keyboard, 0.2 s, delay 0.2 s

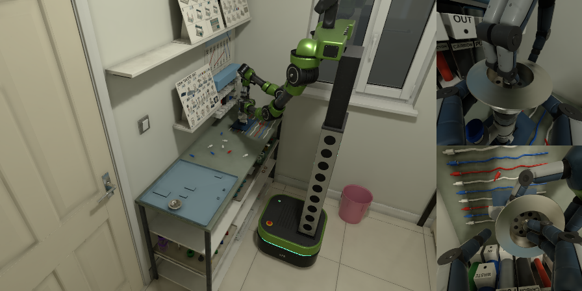R 220 951 2131, 0 100 -4, -45 -3 -89, 58, tips 0 -39 146, 12 37 145, -12 36 145. L 209 981 2096, -23 26 94, 97 0 23, 69, tips 0 42 145, 12 -44 147, -12 -44 147. Base. Camera 1980, 0 56 83, 100 0 0

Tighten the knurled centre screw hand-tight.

R> x3 index 0 1 1 middle 0 1 1 L> x15
